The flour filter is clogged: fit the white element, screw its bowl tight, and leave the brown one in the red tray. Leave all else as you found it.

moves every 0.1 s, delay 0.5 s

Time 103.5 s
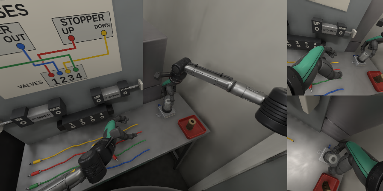C547 R532634364513591461470541586054t515510624i524579625m506580626r490540566l479539559e584564295 L486623318564564542555500416062t515492624i524415625m506415626r490460566l478461560e399592229 E498547

R502500501499517500500t507534492i498483497m499482496r500500497l501501498
R502500502499511499500t511534492l501501498
Rt513534492r500500497l501501498
Rt514535492l500500498
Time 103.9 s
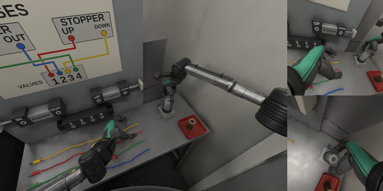C547 R532634363511591461475541588052t513512624i524579625m506580625r490540565l479539558e584564295 L486623318564564542555500416062t515492624i524415625m506415626r490460566l478461560e399592229 E498547

hold
R501500501499503499500t513535492i496484497r500501497l500500498
R502500501498511499500
R502500501498518499500
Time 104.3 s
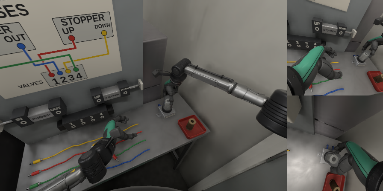C547 R532634364503592460493540592050t509513624i525577625m507579625r491540561l479540555e585564294 L486623318564564542555500416062t515492624i524415625m506415626r490460566l478461560e399592229 E498547

R502500501499515499500t515535491r499501499l500501499
R503500501499508499500t519535491m498482495
Rt521536491r499501499
hold
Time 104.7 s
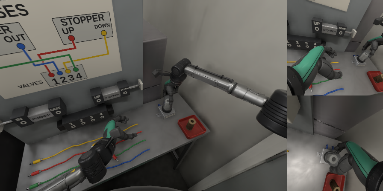C547 R532634364502592461495539592050t510513624i525577625m507579625r491541558l479540553e585565294 L486623318564564542555500416062t515492624i524415625m506415626r490460566l478461560e399592229 E498547

Rt512527495i497488498m498486497r500501499
R503500501498502498500t499509499i499496499m500495499r500501500
R503500501498501498500t493500499i500501500m501501500r500499500
R503499501498500499500t493499499i500502500m501502500
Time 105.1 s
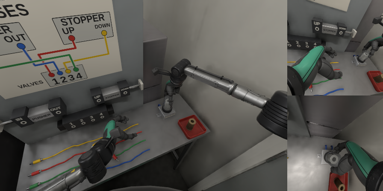C547 R532634364495592461507539592050t507513624i525576625m508580625r490542557l479541551e586565294 L486623318564564542555500416062t515492624i524415625m506415626r490460566l478461560e399592229 E498547

Rt495499499i500502500m500502500r500499500
R503496501t497499500i500503500m500503500
R502491500498502500500t499495500i500506500m500505500r500500502l500499501
R500484500496504500500t503491500i499512500m499510500r500500504l501498503
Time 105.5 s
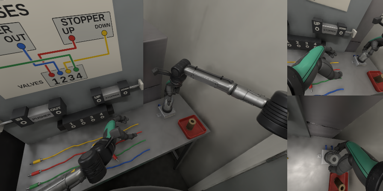C547 R532634364496592461507539592051t514512624i525576625m507580625r490542556l478541551e585565294 L486623318564564542555500416062t515492624i524415625m506415626r490460566l478461560e399592229 E498547

R498478500496506500500t505491500i499511500m499510500r500499503l500498505e499489506
R493470500497506500500t505495500m499506500r500499506
R488465499499505500500t503499501m499501500
R483463499501503500500r500500504l501500502
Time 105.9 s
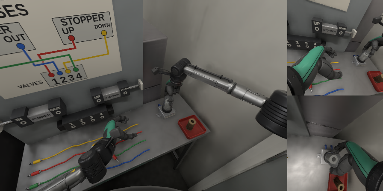C547 R532633364496591460507541591057t509509624i525580625m508583625r490541556l478541551e585564294 L486623318564564542555500416062t515492624i524415625m506415626r490460566l478461560e399592229 E498547

R481465498503502500500t501501500r500500502
R484473498t501501500r500500502l501500502
R489482499502501499500l500500502
R494491500
